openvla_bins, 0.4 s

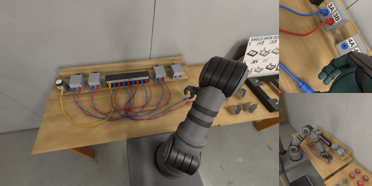R 318 17 794, 9 51 85, -41 -76 50, 22, tips 13 22 104, 20 57 105, 5 57 105. Base. Head -9 55. Camera 1552, 0 -58 -82

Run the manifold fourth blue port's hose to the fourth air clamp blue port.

128 128 128 128 126 126 70 128 128 128 128 128 128 128 128 128 128 128 128 128 128
